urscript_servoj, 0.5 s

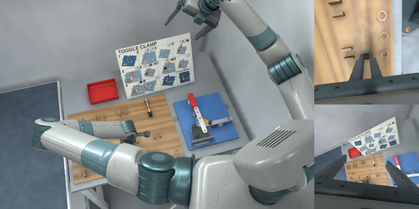R joints 84 -10 -49 70 62 -97 72, 682 221 557, 23 43 -87, -2 -89 -45, 128. L joints 47 69 -100 115 48 -55 -6, 349 411 16, 0 0 -100, -93 -37 0, 17. Torso joints 931. Camera -100 211 1292, 50 8 -86, 13 -99 -1
servoj([1.4674, -0.1665, -0.8553, 1.2148, 1.0858, -1.6889, 1.2582]) # right
rq_move(0) # right
servoj([0.8222, 1.2023, -1.7540, 2.0115, 0.8322, -0.9536, -0.1049]) # left
rq_move(221) # left
set_torso([0.931])

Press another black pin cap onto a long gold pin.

servoj([0.8733, 1.2453, -1.7489, 2.0879, 0.8694, -1.0059, -0.1115]) # left
rq_move(255) # left
